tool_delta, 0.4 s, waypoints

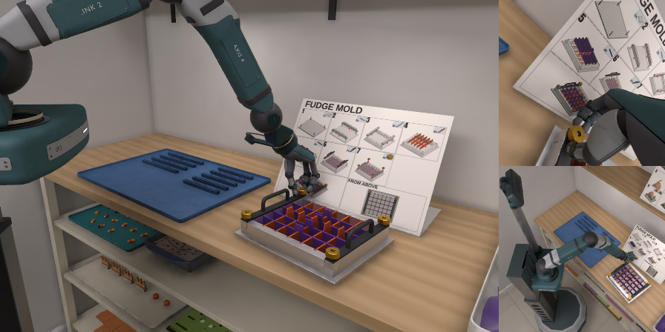R 138 397 963, 7 99 -9, 82 0 58, 24, tips 14 27 124, 25 66 125, 6 66 124. Base. Camera 1309, 0 33 95, 100 0 0

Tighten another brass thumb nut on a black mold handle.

R502499499496482476494t501505500i499495500m500501501 B500500500
